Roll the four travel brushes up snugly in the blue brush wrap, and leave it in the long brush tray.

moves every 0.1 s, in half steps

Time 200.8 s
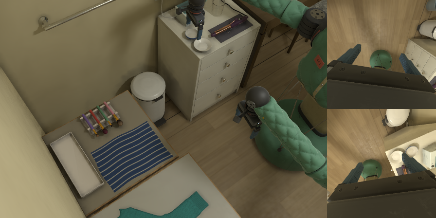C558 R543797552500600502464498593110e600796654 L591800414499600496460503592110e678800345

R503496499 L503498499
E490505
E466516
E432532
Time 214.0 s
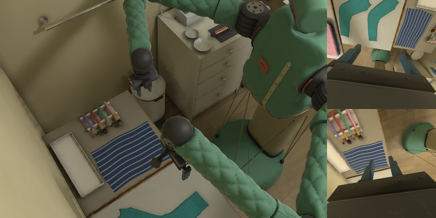C558 R478785451502600501587498549039e478743576 L510745350499600496447503585110e606746294

B524499505
B523499504
B521499504
B519499504
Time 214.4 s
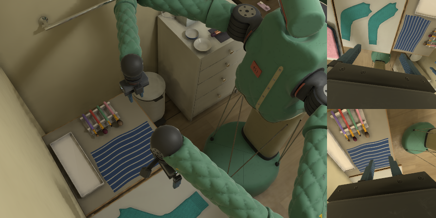C558 R469785444502600501586498550039e468743569 L503745343499600496446503584110e599746289

B517500503
B516500503
B515499503
B513499503
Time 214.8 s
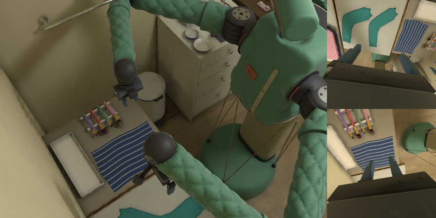C558 R463785439502600501586498551039e461743564 L499745339499600496445503584110e595746286

B511500502
B509500501
B507500501
B505500501
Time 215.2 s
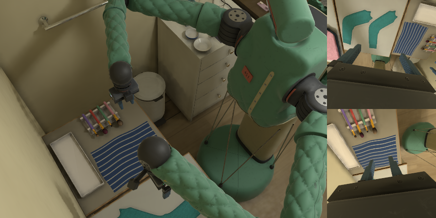C558 R460785436502600501586498551039e457743561 L496745336499600496445503583110e592746283

B503500501
hold
hold
hold
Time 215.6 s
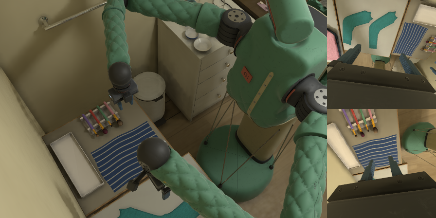C558 R459785435502600501586498552039e456743560 L495745335499600496445503583110e592746283

E505506
E520527
E538552
E549567
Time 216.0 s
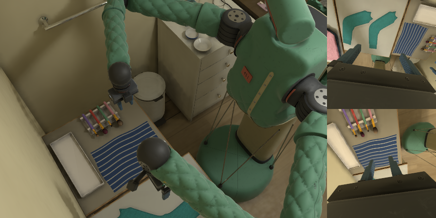C558 R459785435502600501586498552039e456743560 L495745335499600496445503583110e592746283

E543559
hold
hold
hold
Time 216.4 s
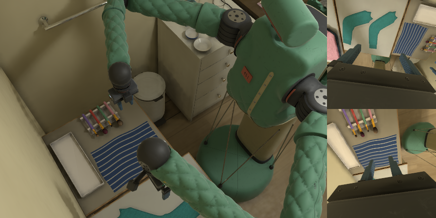C558 R459785435502600501586498552039e456743560 L495745335499600496445503583110e592746283

hold
hold
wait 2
R498508508
R492520517
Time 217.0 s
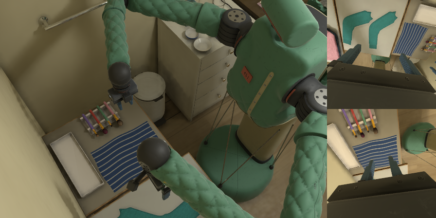C558 R459786436502600501586498552039e456744561 L495745335499600496445503583110e592746283

R486530524
R482534527500500500503
R477538530
R476542532500500500496
